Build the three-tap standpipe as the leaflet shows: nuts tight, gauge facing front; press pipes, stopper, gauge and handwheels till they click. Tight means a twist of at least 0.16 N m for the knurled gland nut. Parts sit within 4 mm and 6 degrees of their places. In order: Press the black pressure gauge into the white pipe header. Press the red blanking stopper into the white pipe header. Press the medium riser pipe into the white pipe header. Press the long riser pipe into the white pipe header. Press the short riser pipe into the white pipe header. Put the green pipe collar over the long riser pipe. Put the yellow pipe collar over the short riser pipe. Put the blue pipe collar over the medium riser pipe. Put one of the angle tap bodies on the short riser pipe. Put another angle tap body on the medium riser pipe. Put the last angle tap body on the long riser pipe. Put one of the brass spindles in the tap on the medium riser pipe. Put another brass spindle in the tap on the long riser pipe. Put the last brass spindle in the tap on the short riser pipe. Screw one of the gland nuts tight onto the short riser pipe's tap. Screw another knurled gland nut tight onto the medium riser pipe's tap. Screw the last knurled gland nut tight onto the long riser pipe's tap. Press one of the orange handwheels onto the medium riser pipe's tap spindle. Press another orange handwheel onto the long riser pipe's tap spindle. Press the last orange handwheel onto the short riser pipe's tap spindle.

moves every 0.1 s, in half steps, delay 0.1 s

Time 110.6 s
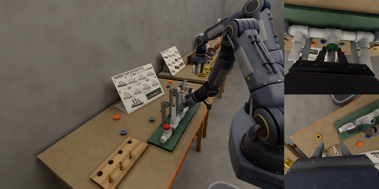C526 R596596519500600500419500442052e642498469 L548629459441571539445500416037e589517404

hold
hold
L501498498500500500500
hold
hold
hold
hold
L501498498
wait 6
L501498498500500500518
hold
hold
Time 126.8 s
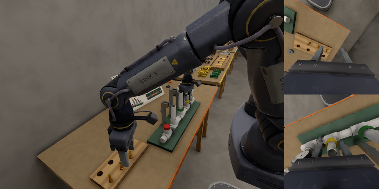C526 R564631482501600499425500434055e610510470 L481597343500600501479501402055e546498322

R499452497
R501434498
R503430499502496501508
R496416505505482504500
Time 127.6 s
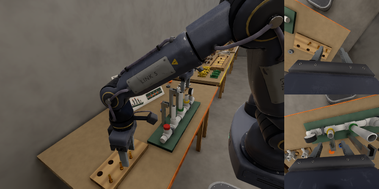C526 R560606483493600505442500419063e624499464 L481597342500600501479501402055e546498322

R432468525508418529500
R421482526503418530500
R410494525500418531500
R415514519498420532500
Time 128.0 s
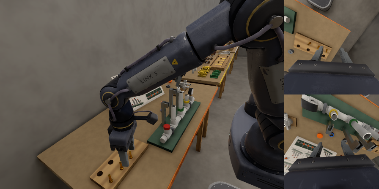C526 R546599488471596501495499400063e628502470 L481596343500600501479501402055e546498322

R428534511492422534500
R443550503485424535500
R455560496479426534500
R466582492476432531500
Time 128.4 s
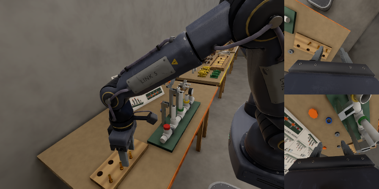C526 R531605491457587475549499413063e626521488 L481596343500600501479501402055e546498322

R473604491479440525500
R481618493482458518500
R489616495490474511500
R497596496496488505500
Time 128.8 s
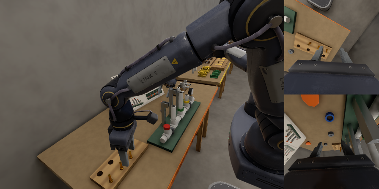C526 R525624490459573445580499440063e618553499 L481596343500600501479500402055e546497322

R500566496499496502500
R503534499
hold
R502498501
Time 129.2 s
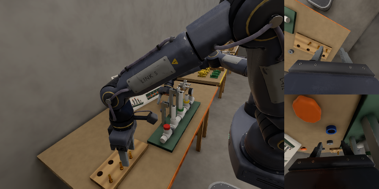C526 R524640490461570441583500445063e614566498 L481596343500600501479501402055e546497322

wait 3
R501498498
hold
R501496498
hold
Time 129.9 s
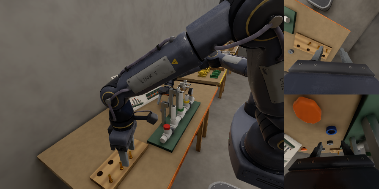C526 R524640490461571441583500444063e614565498 L481596343500600501479501402055e546497322

hold
hold
R503526495
R504552493
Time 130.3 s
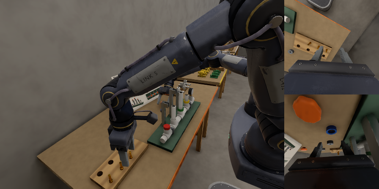C526 R524640490461571441583500444063e614565498 L481596343500600501479501402055e546497322

R504560493
R503544499
R503524499
hold
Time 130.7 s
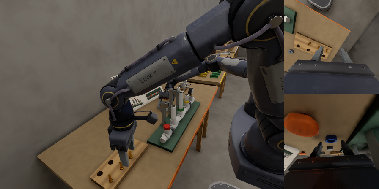C526 R524650489461570441583500445063e612572498 L481596343500600501479501402055e546497322

hold
R501498498500500500465
hold
hold
hold
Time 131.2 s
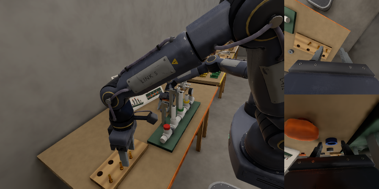C526 R524651489461570441583500444061e612573498 L481596343500600501479501402055e546497322

hold
hold
hold
hold
R499474502502502501500e507488504
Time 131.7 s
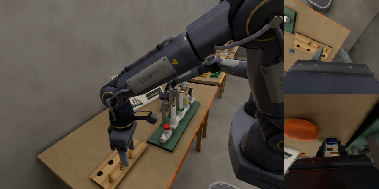C526 R524651489461570441583500444037e612573498 L481596343500600501479501402055e546497322

R496448505503506499500e514470507
R485428508503518499500e514446507
R473422509501528498500e514436503
R471420508500534500500e517432502
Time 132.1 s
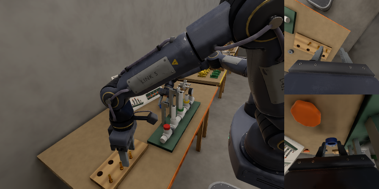C526 R522641490456572446578500438037e614567499 L481596343500600500479500402055e546498322

R478424505499536502500e525438503
R495438502498536504500e534438503
R509446500496536503500e539438501
R520452501497534501500e544436497
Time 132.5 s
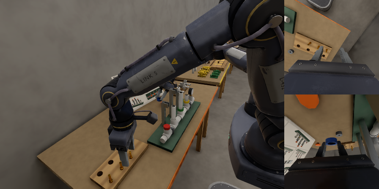C526 R518626491443571458560501420037e620553499 L481596343500600501479501402055e546497322

R524448501500532500500e539434493
R520448501500522500500
R513452502500512500500
R504470500
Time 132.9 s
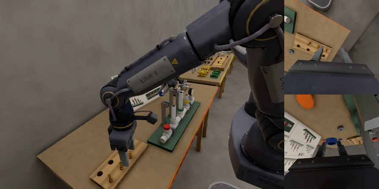C526 R522616491436570469543500410037e628539498 L481596343500600501479501402055e546497322

hold
R501498498500500500500
hold
B500499501
B501492505
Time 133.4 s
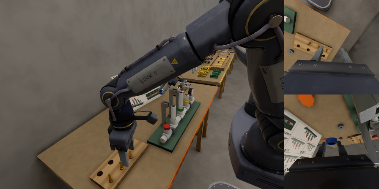C526 R522614491436571470542500409037e629536497 L481596343500600501479501402055e546497322

B504478513
B508462523
B510450531
B512444536
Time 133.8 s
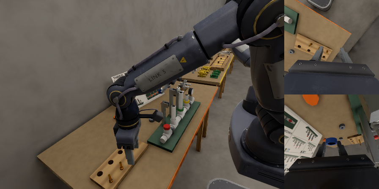C526 R521614496437571468546500411037e627536504 L486597345500600501484501401055e550497327

B512442537
B511447533
B509455528
B506469520
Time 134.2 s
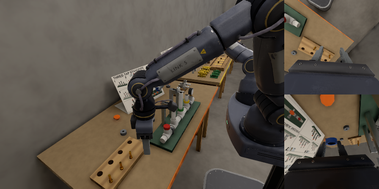C526 R517614507441571461555500416037e622536525 L498596354500600500493500400055e563497341

B503484511
hold
hold
hold
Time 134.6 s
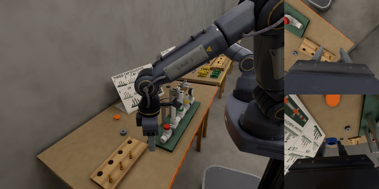C526 R515614509442571460557500418037e619536533 L501596355500600501496501400055e568497346

hold
hold
hold
hold
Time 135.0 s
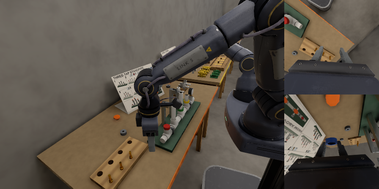C526 R515614509442571460557500418037e619536533 L501596355500600500496500400055e568497346

R509490473
R517480444500504500500
R529458427503510499500
R541436429504516497500
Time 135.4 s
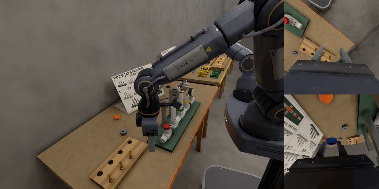C526 R517611502441571461555500417037e620533531 L501596355500600500496500400055e568497346

R546414451504524493500
R545402475503530490500
R545394495503532490500
R547394499504536493500
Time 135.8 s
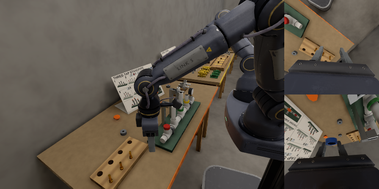C526 R526594493439574474539500408037e626510518 L501596355500600500496500400055e568497346

R549402491504538493500
R549416473502538492500
R547440450501536494500
R543464430500534496500
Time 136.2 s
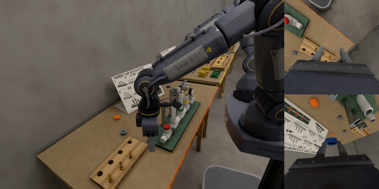C526 R536575490438578491514500401037e640492498 L501596355500600501496501400055e568497346

R535484419500532500500
R523498418499532502500
R510508420499530502500
R498516417500532504500
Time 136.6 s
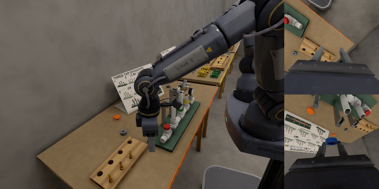C526 R542573474438578506491500400037e645487486 L501596355500600501496501400055e568497346

R492522412501534507500
R484528405502536510500
R478532404502536510500
R475546405502536510500e404518395
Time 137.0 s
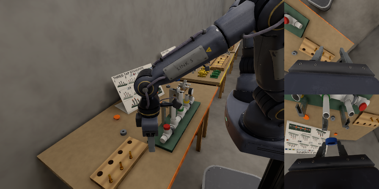C526 R539578455438575522468501405037e633486474 L501596355500600500496500400055e568497346

R475560414502534510500e407530390
R478578431501528507500
R484590450502520505500
R494586472501512503500
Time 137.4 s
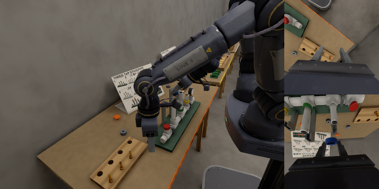C526 R533592439440571537448500415037e614491452 L500597355500600501496501400055e568497346

R500570487
R502544496
hold
hold
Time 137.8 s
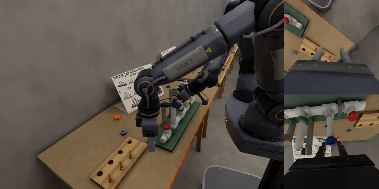C526 R532604436441570539445500417037e605499439 L500597355500600501496501400055e568497346

hold
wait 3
R504500502
hold
hold
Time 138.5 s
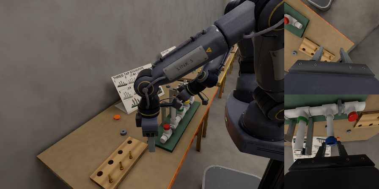C526 R533604436441571539445500417037e605499440 L501597355500600501496501400055e568497346

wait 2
R501502503498500499500
R501504503
R501506503
R502508501
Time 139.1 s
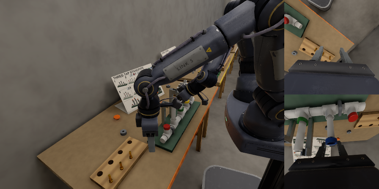C526 R532605436441571539445500417037e604499440 L501597355500600501496501400055e568497346

R502508501
R502508501
R504508502
R504510500
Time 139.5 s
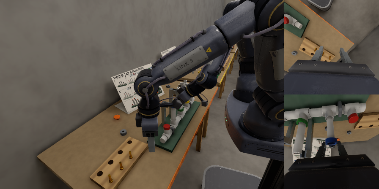C526 R532607437441571539445500417037e603500439 L500597355500600501496501400055e568497346

R504508500
R503508499
hold
R504502502498500499500
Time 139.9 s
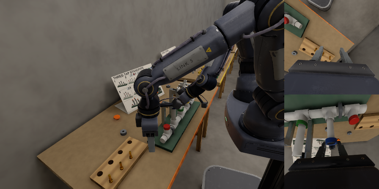C526 R532609437441571539445500417037e602501437 L500597355500600501496501400055e568497346

R504498502
hold
R504502500
R504516500
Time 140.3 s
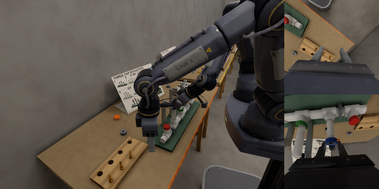C526 R532609437442572538445500417037e602501438 L500597355500600501496501400055e568497346

R504530500
R504542502
R504546502
R504550500
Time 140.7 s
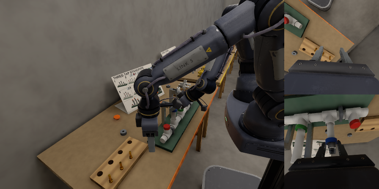C526 R532615437442571539445500417037e600504435 L500597355500600501496501400055e568497346

R505548498
R505544498
R504534500
R504526500
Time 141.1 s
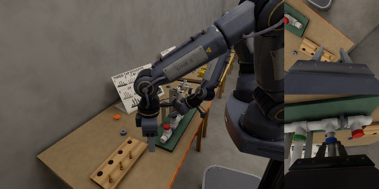C526 R532625436442571539445500417037e595511429 L500597355500600501496501400055e568497346

R504518502
R504510500
hold
hold
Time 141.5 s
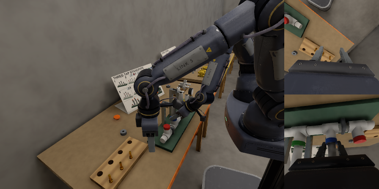C526 R532629437441571539445500417037e593514427 L501597355500600501496501400055e568497346

R502498501
hold
hold
hold
R502498501500500500518
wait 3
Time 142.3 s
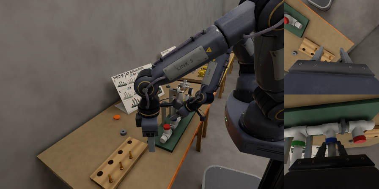C526 R532629436442572538445500417037e593514428 L501597355500600501496501400055e568497346

hold
hold
hold
hold
hold
